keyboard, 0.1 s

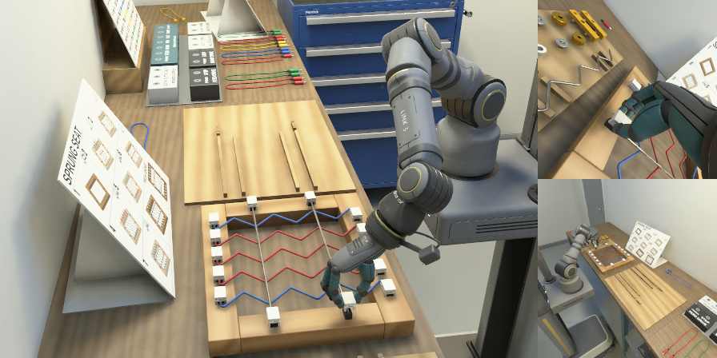R 111 671 760, -1 100 0, -99 -1 -11, 14, tips 12 25 104, 20 52 105, 6 52 105. Base. Camera 743, -1 51 86, 100 2 0

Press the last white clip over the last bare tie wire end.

> f2 x14
